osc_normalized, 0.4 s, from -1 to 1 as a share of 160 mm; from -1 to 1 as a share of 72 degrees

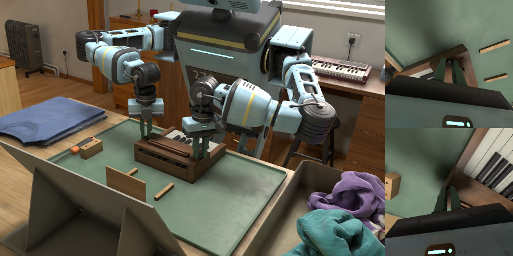R 430 -81 90, -1 -1 -100, -67 75 0, 9. L 430 129 89, 0 0 -100, 81 -58 0, 17. Base. Camera 1267 585 649, -77 -45 -44, -53 85 5

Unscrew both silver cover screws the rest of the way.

[0.000, -0.001, -0.006, 0.001, 0.000, -0.421, 0.56, -0.002, -0.001, -0.002, 0.000, -0.001, -0.674, 0.70, 0.000, 0.000, 0.000]
